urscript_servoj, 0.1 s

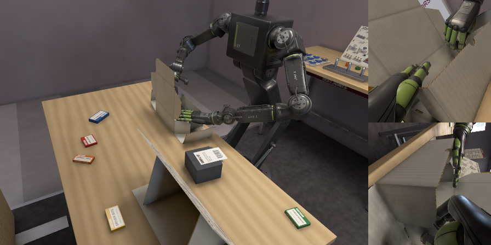R joints 31 53 -61 108 41 -25 -44, 483 -154 50, 70 -3 -72, 7 100 2, 0, tips 16 40 124, 25 53 126, 4 52 125, -13 51 121, -28 50 109. L joints 28 46 -66 99 39 -5 14, 452 79 17, 28 -43 -86, -63 59 -50, 30, tips 56 -104 75, 27 -143 97, 4 -154 102, -18 -145 97, -39 -125 82. Torso joints 473. Base. Camera 1045 998 729, -44 -72 -53, -87 50 3
servoj([0.5450, 0.9188, -1.0693, 1.8852, 0.7158, -0.4334, -0.7622]) # right
rq_move(255) # right
set_thumb([0.016, 0.040, 0.124]) # right
set_index([0.025, 0.053, 0.126]) # right
set_middle([0.004, 0.052, 0.125]) # right
set_ring([-0.013, 0.051, 0.121]) # right
set_little([-0.028, 0.050, 0.109]) # right
servoj([0.4845, 0.8093, -1.1464, 1.7225, 0.6818, -0.0935, 0.2428]) # left
rq_move(175) # left
set_thumb([0.056, -0.104, 0.075]) # left
set_index([0.027, -0.143, 0.097]) # left
set_middle([0.004, -0.154, 0.102]) # left
set_ring([-0.018, -0.145, 0.097]) # left
set_little([-0.039, -0.125, 0.082]) # left
set_torso([0.473])
set_base([0.000, 0.000, 0.0000])

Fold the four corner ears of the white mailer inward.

servoj([0.5464, 0.9152, -1.0827, 1.8679, 0.7241, -0.4306, -0.7724]) # right
rq_move(254) # right
set_thumb([0.023, 0.063, 0.114]) # right
set_index([0.019, 0.036, 0.119]) # right
set_middle([0.004, 0.049, 0.124]) # right
set_ring([-0.012, 0.049, 0.120]) # right
set_little([-0.027, 0.049, 0.109]) # right
servoj([0.4748, 0.7986, -1.1607, 1.6870, 0.6799, -0.0755, 0.2389]) # left
rq_move(172) # left
set_thumb([0.057, -0.103, 0.075]) # left
set_ring([-0.018, -0.146, 0.097]) # left
set_little([-0.045, -0.117, 0.090]) # left
